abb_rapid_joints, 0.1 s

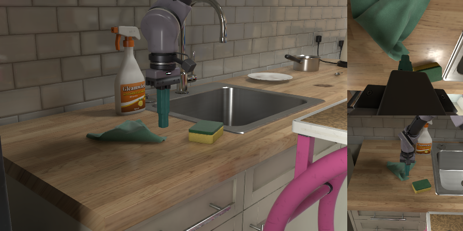R joints -50 40 -9 107 1 39 26, 625 284 954, 0 0 -100, -4 -100 0, 0. Camera -56 944 1236, 67 -69 -27, -72 -70 0
MoveAbsJ [-50.2,40.1,-9.5,107.1,1.3,39.0,25.7], vmax, fine, tool0;
g_MoveTo 0.0;

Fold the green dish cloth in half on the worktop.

MoveAbsJ [-50.0,41.6,-9.1,106.6,1.8,37.9,25.9], vmax, fine, tool0;
